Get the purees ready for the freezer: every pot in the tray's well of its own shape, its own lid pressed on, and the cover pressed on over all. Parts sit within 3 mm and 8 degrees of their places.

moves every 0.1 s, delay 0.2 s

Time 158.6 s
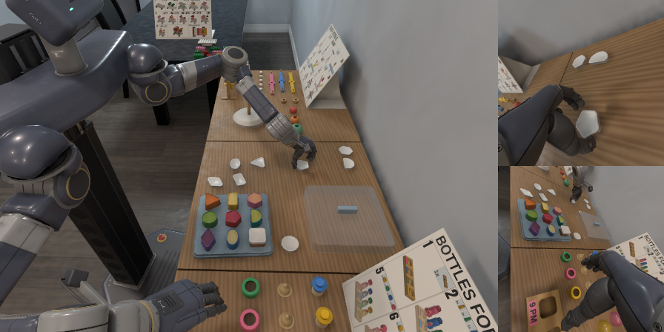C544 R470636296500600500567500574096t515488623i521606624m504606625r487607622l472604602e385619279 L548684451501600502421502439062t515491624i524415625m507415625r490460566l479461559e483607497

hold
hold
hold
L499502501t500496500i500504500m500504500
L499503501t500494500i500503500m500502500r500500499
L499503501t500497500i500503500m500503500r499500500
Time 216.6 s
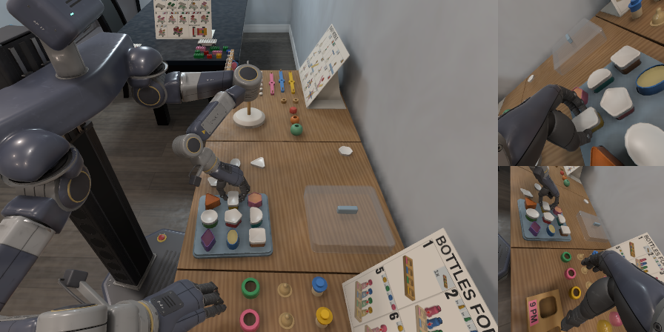C544 R469636296500600501567500574096t515488623i521606624m504606625r487607622l472604602e386621278 L485678402502600501400502499031t515476624i524430625m506430625r490457556l478458551e496610467

L499504501
hold
L500505501
hold
L499505502
hold
hold
L499506501
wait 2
L499503501t501486497i499506499m500505499
L499501502t500495499i500502500m500502500
L499501502t500501500i500499500m500499500
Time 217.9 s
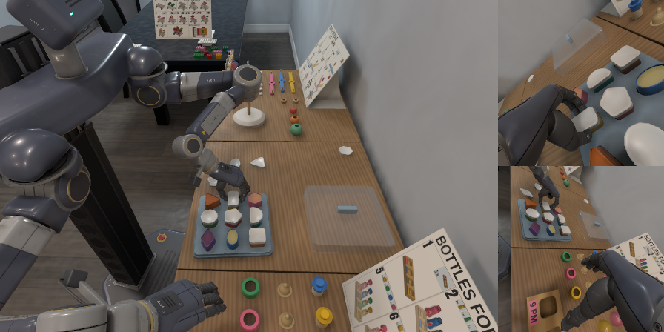C544 R469636296500600501567500574096t515488623i521606624m504606625r487607622l472604602e386621278 L485678402502600501400502499031t515476624i523431625m506431625r490457556l478458551e496611467

Lt500502500i500498500m500498500
Lt500502500i500497500m500497500
hold
Li500499500
hold
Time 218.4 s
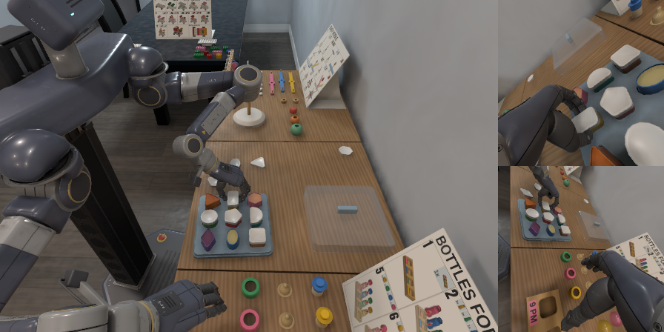C544 R469636296500600501567500574096t515488623i521606624m504606625r487607622l472604602e386621278 L485678402502600502400502499037t515479624i523427625m506428625r490457556l478458551e496611467

L499499501r500501502l500501501
L499495500m500499500r500502506l501503503
L499490501i500499500r500501504l501502506
L501484503r500503504l500501504
L506480505t500504500i500495500m500496500r500502504l500500502e498485512
Re501500500 L517483511t500512500i500488500m500488500l500500502
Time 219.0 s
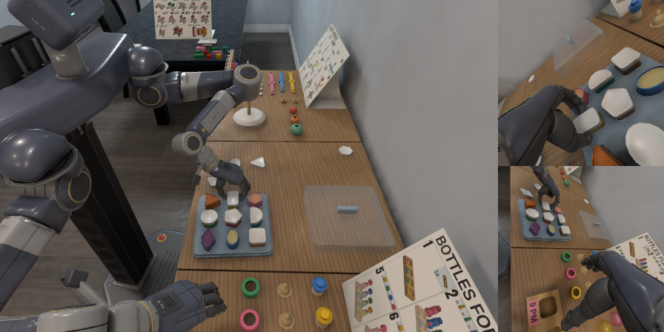C544 R469636296500600501567500574096t515488623i521606624m504606625r487607622l472604602e386621278 L485674402502600502400502499038t515480624i523426625m506426625r490459561l479460556e496609468

L527489517500498500500e491485535
Re502502499 L531495521r500500502
L532497521500498500500l500500502
L532501521500498500500r500499501
L531502520499498500500r500499501
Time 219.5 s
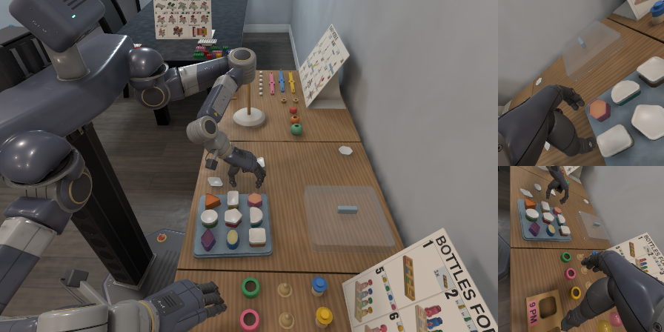C544 R470635296500600501567500574096t515488623i521606624m504606625r487607622l472604602e386621278 L497668410501600502400501497061t515491624i524415625m506415625r490461565l478460558e492602481

L532499521499497499500l501501501
L533499521
L532499521500498499500
L532499520500498499500e490495513
L533499520500498500500
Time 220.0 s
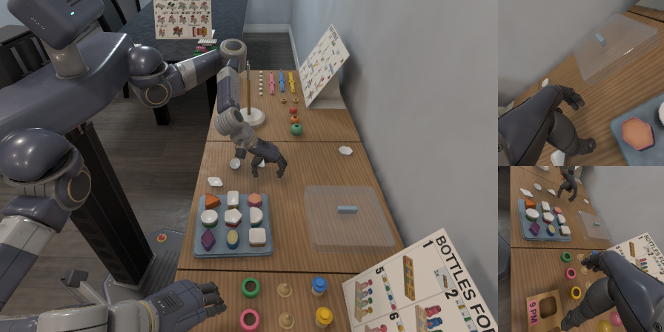C544 R469636296500600501567500574096t515488623i521606624m504606625r487607622l472604602e386621278 L515669421501600501400501493062t515492624i524415625m506415625r490460566l479461560e484600496

L533499520500497500500
L532499519
L531499519500498499500e496499505
L530499520499498499500
L530499520499498499500
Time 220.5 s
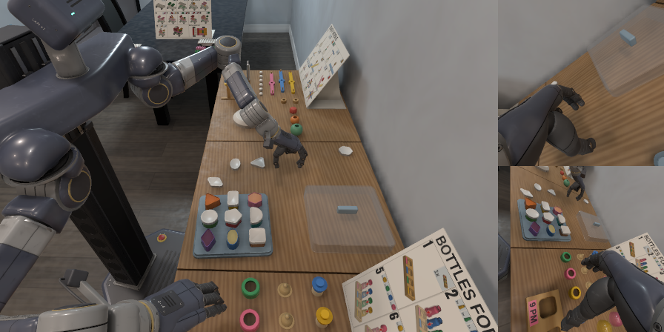C544 R469636296500600500567500574096t515488623i521606624m504606625r487607622l472604602e386621278 L533669432501600502401501489062t515492624i524415625m506415625r490460566l479461560e479599502

L531499519500497500500
L532499520e502500497
L532500520500498499500
L532500519500498499500
L532500519500498499500
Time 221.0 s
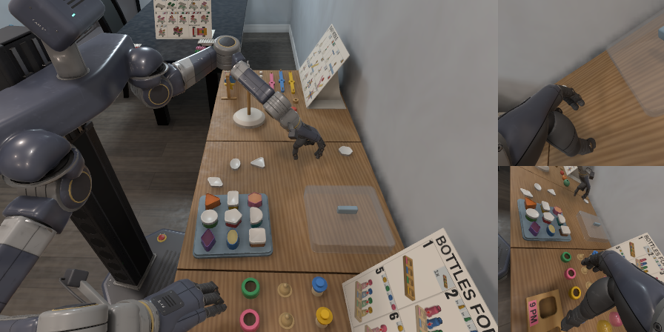C544 R469636296500600500567500574096t515488623i521606624m504606625r487607622l472604602e386621278 L551669444501600502401501484062t515492624i524415625m506415625r490460566l479461560e478600503

L532500520500498499500e506503493
L532499521500497500500
L532498521500497500500
L531500521500498499500
L531500521500498499500
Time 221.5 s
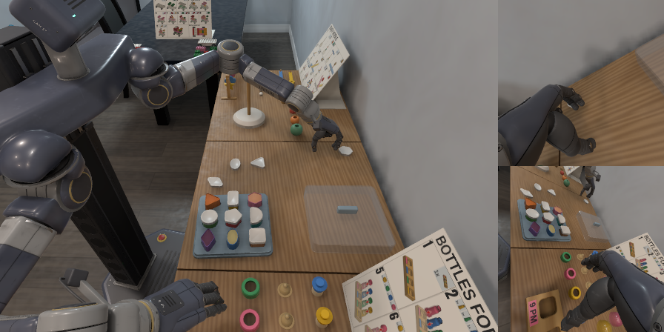C544 R469636296500600500567500574096t515488623i521606624m504606625r487607622l472604602e386621278 L569669455501600502402501480062t515492624i524415625m506415625r490460566l479461560e481602500

L532500521500498499500e511507483
L532501519500498499500
L531503518500498499500
L528508518500497499500
L519518513
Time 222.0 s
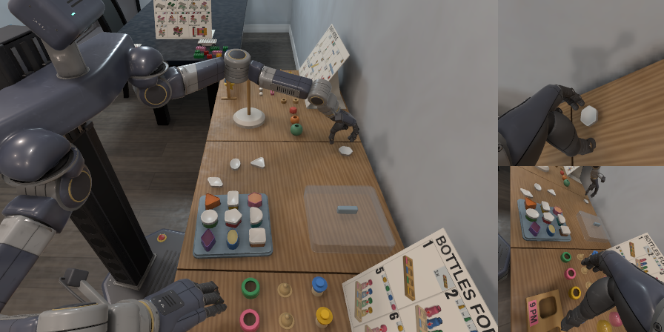C544 R469636296500600500567500574096t515488623i521606624m504606625r487607622l472604602e386621278 L587670466501600501403501476062t515492624i524415625m506415625r490460566l479461560e487607492

L509528507
L504527502
L501522500
L499515500
L498509501
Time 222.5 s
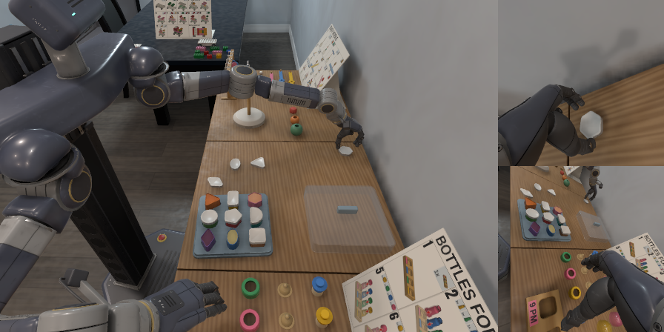C544 R470636296500600500567500574096t515488623i521606624m504606625r487607622l472604602e386621278 L595681471501600501403502474062t515492624i524415625m506415625r490460566l479461560e491616481

L499503501
hold
hold
hold
hold
hold
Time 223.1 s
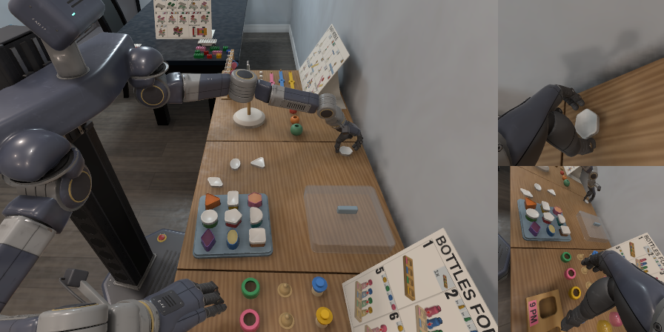C544 R469636296500600500567500574096t515488623i521606624m504606625r487607622l472604602e386621278 L595685472502600502403502474062t515492624i524415625m506415625r490460566l479461560e491619479

L498499499
hold
L498499500
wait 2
L499501502t500497500i500504500m500504500
L499503502t501494500i500502500m500502500
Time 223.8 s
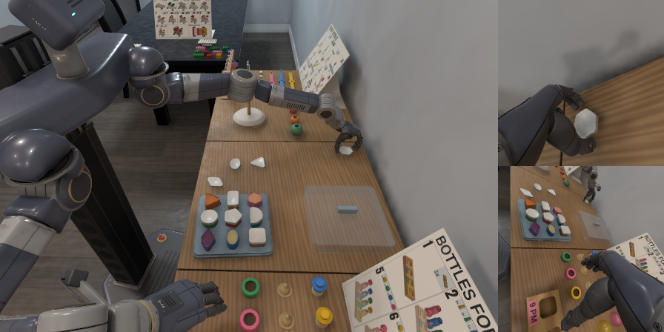C544 R469636296500600500567500574096t515488623i521606624m504606625r487607622l472604602e386621278 L595685471502600502403502474062t515492624i524415625m506415625r490460566l479461560e491619479

L498503501t500497500i500503500m500503500
L498502500t500494500i500503500m500503500l500500499
Lt500501500i500501500m500501500l500499500
Lt500497500i500504500m500504500l500499500
Lt500496500i500505500m500505500l500500501
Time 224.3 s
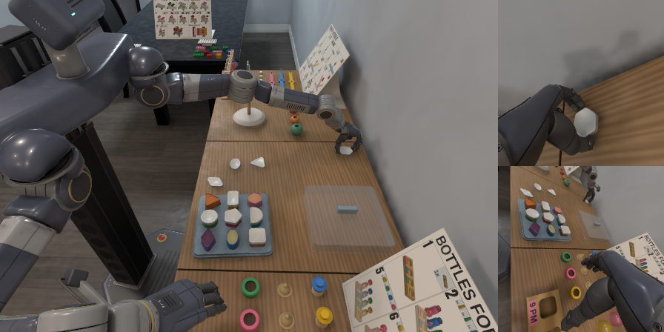C544 R469636296500600500567500574096t515488623i521606624m504606625r487607622l472604602e386621278 L595686472502600501403502474054t515487624i523419625m506419625r490460566l479461559e491619479

Lt500495500
Li500505500m500505500
Lt500499500i500501500m500501500
Lt500493499i500503499m500503499r500500499l500500499
Lt501485498i500505499m500505498r500500497l500500497
Lt501481497i499508499m500508498l501500497
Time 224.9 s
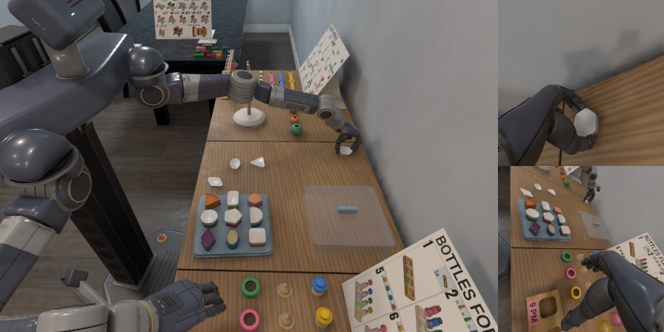C544 R469636296500600500567500574096t515488623i521606624m504606625r487607622l472604602e386621278 L595686472502600501403502474048t515487624i524424625m506424626r490460566l479461560e491619479

Lr500500497
Lt501482497i499509499m500509498r500500497l501499497
L499496501
L499491501r500500497
L499484501r500500497l500500498e501489503
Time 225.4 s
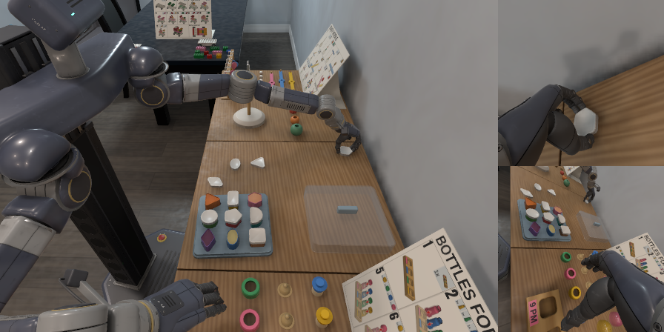C544 R469636296500600500567500574096t515488623i521606624m504606625r487607622l472604602e386621278 L595686472502600501403502474046t515485624i523424625m506424625r490460562l479460556e491619479

L499477501
L498470500r500499497l500500498
L495469497
L487474493500501500500
L478481488r499499499l500499499
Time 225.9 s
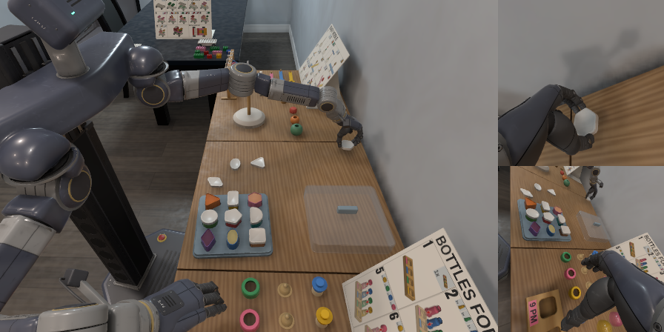C544 R469636296500600500567500574096t515488623i521606624m504606625r487607622l472604602e386621278 L595677472502600502403502474046t515485624i524424625m506424625r490460558l479460553e491614482

L473490484499502500500e490486521
Re502500499 L471496482
L472500481500502501500r500498499l500499499e492492513
L473501481500502501500
L474499480500502500500
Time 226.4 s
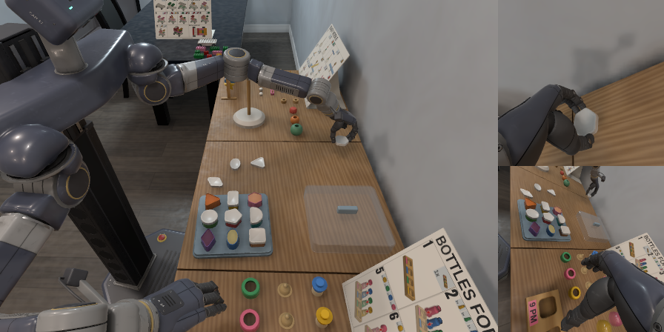C544 R469635296500600500567500574096t515488623i521606624m504606625r487607622l472604602e386620279 L584668464503600501403503476046t515485624i524424625m506424625r490458557l478459552e485606494

L472501481500502501500e495494507
L472500482500502501500
L472500481500502500500
L472500481e497495503
L472499480499502501500
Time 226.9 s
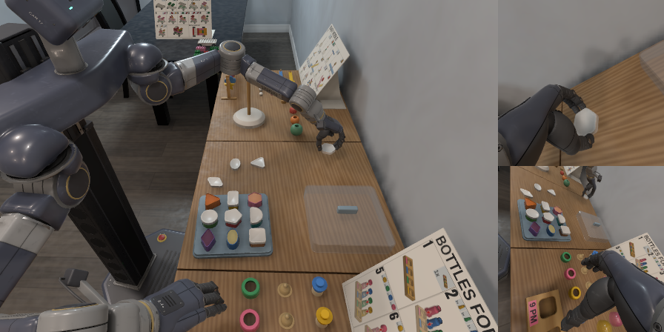C544 R469635296500600500567500574096t515488623i521606624m504606625r487607622l472604602e385620279 L569668453502600502402502480046t515485624i523424625m506424625r490457556l478458551e482602499

L471499480500502501500
L471498481500502500500
L471500481500502500500e500496499
L472499480500502501500
L472499480500502501500
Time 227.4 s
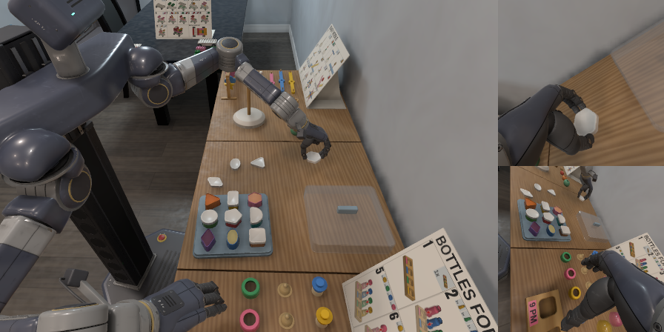C544 R470635296500600500567500574096t515488623i521606624m504606625r487607622l472604602e386621278 L554668442502600501401503483046t515485624i523424625m506424625r490457556l478458551e480600501

L473499481499502500500
L472500481500502500500e505497494
L472500481500502500500
L472501480500502500500
L472502481500502501500
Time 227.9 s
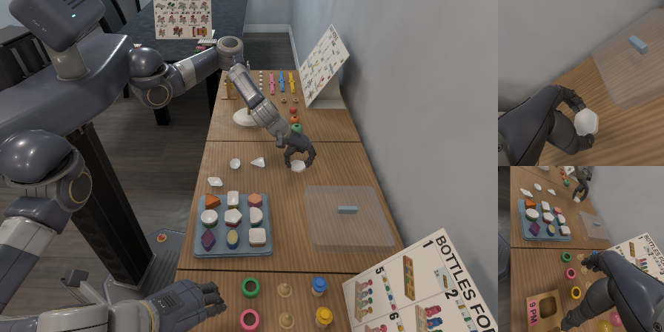C544 R470635296500600501567500574096t515488623i521606624m504606625r487607622l472604602e386621278 L539668430502600501401502487046t515485624i523424625m506424625r490457556l478458551e481598499

L473501480500502501500e508500488
L473500480500502500500
L471499480500502500500
L471499481500502500500t502482497e510501483
L471500481500502500500
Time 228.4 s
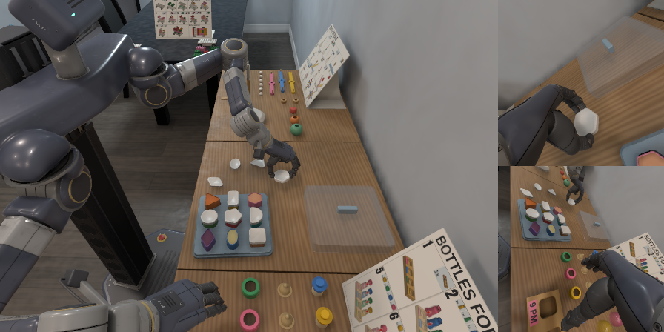C544 R469636296500600501567500574096t515488623i521606624m504606625r487607622l472604602e386621278 L524669419502600501400502491046t515485624i523424625m507424625r490457556l478458551e485599493

L471500481500502501500
L472501482500502501500e510503478
L474502483
L480507487500501500500
L487511492
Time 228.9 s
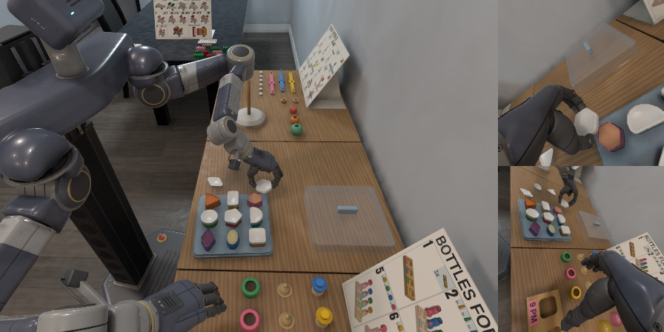C544 R469636296500600500567500574096t515488623i521606624m504606625r487607622l472604602e386620278 L508669407502600501400502494046t516485624i524424625m506424625r490457556l478458551e491601483

L494509497
L498506500
L500503501
hold
hold
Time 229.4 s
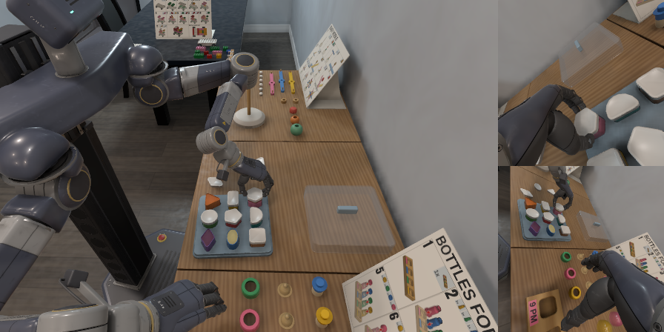C544 R469636296500600501567500574096t515488623i521606624m504606625r487607622l472604602e386620278 L502673403502600501400502495046t516485624i523424625m506424625r490457556l478458551e494605476

hold
hold
hold
L500500502
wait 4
L498501500499501500500
hold
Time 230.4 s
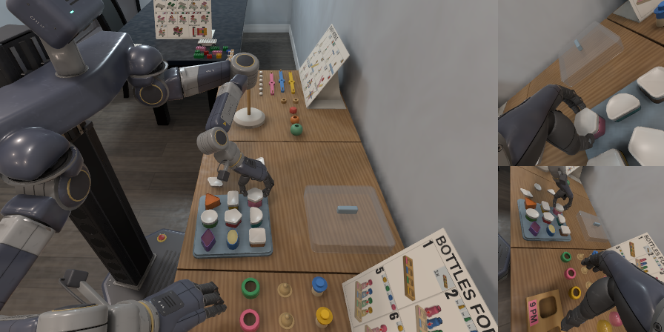C544 R469636296500600501567500574096t515488623i521606624m504606625r487607622l472604602e386620278 L503674403502600501400502495046t516485624i524424625m506424625r490457556l478458551e494605477

L499501501499500500500
L499501501499500500500
L499501501
L499501501
L499501501
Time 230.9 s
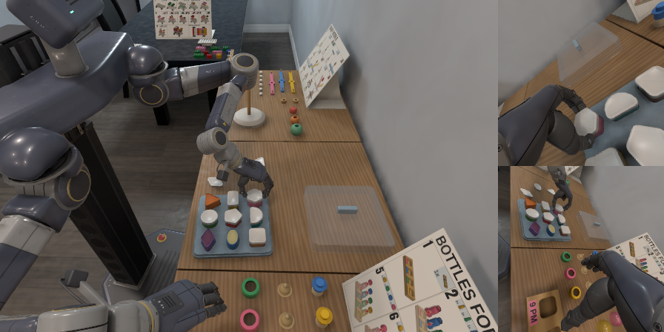C544 R469636296500600501567500574096t515488623i521606624m504606625r487607622l472604602e386620278 L502674403502600500400502496046t516485624i523424625m506424625r490457556l478458551e493605477

L499501500
L500501501
L500501501
L500501501e500497499
Re501500499
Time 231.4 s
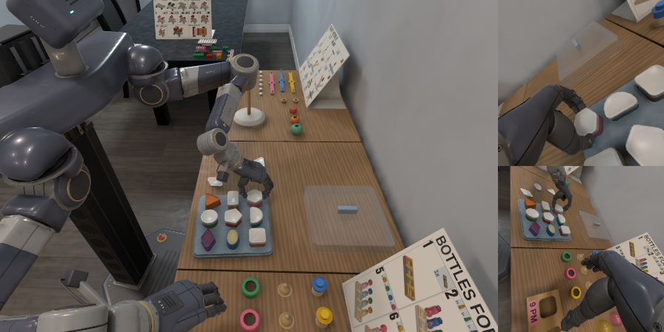C544 R469636296500600501567500574096t515488623i521606624m504606625r487607622l472604602e386620278 L502675403502600500400502496046t516485624i523424625m506424625r490457556l478458551e493606477

L499501501e500500499
L499501501
L500500500
L499502501
L499501501t500482498
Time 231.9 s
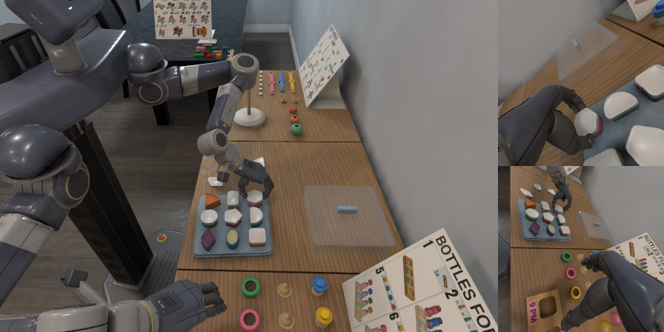C544 R469636296500600501567500574096t515488623i521606624m504606625r487607622l472604602e386620279 L503676403502600500400502496046t516485624i524424625m506424625r490457556l478458551e493606477

L499501501
hold
L499500501
L499501501
hold
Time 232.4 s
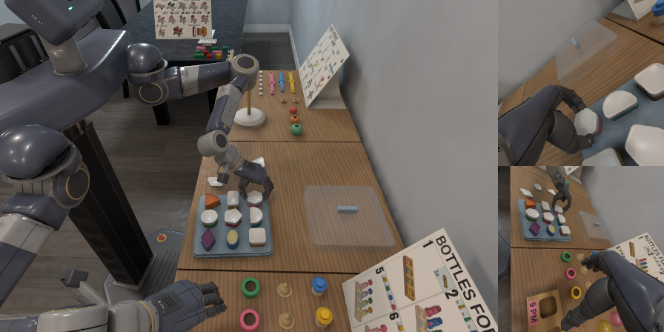C544 R469636296500600501567500574096t515488623i521606624m504606625r487607622l472604602e386620279 L503677403502600500400502496046t515485624i523424625m506424625r490457556l478458551e493606477

hold
L499501501
hold
L499502501
hold
L499499501
hold
L500500501
Lt502482497
